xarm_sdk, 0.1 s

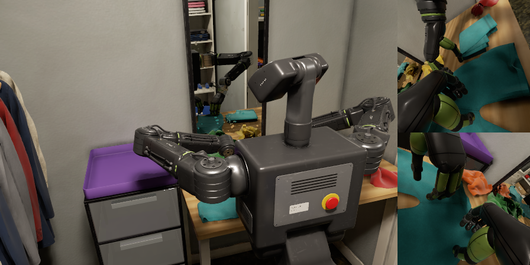R 470 -135 880, 1 3 -100, 66 75 3, 39, tips 15 20 125, 21 74 126, 4 74 125, -12 75 121, -28 77 109. L 405 -17 890, 0 0 -100, -48 88 0, 37, tips 15 -21 125, 21 -73 125, 4 -73 125, -12 -74 122, -27 -75 110. Base. Camera -602 375 1580, 90 -18 -40, -22 -97 -6
right.set_servo_cartesian([469.9, -134.5, 880.1, 178.1, -0.8, 138.8])
right.set_gripper_position(350)
right.move_thumb(15.0, 19.7, 124.5)
right.move_index(21.3, 74.0, 125.7)
right.move_middle(3.8, 74.4, 125.4)
right.move_ring(-12.5, 74.9, 121.4)
right.move_little(-27.7, 77.0, 109.4)
left.set_servo_cartesian([405.3, -16.8, 890.0, -180.0, 0.1, -151.1])
left.set_gripper_position(331)
left.move_thumb(14.6, -20.7, 124.6)
left.move_index(20.8, -73.0, 125.3)
left.move_middle(3.9, -73.2, 125.3)
left.move_ring(-12.4, -73.8, 121.6)
left.move_little(-27.2, -75.4, 109.6)
base.move(0.0, 0.0, 0.0)

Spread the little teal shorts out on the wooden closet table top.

right.set_servo_cartesian([491.7, -137.3, 876.9, 177.7, -0.3, 143.3])
right.set_gripper_position(348)
right.move_thumb(15.2, 20.2, 124.4)
right.move_index(21.2, 73.5, 125.5)
right.move_middle(3.9, 73.8, 125.3)
right.move_ring(-12.5, 75.0, 121.4)
right.move_little(-27.8, 77.1, 109.4)
left.set_servo_cartesian([388.9, -56.6, 884.0, -180.0, 0.1, -154.6])
left.set_gripper_position(343)
left.move_thumb(14.7, -20.4, 124.7)
left.move_index(20.8, -74.0, 125.3)
left.move_middle(3.9, -74.2, 125.3)
left.move_ring(-12.4, -74.7, 121.6)
left.move_little(-27.2, -75.6, 109.6)
base.move(0.2, 0.0, 0.0)
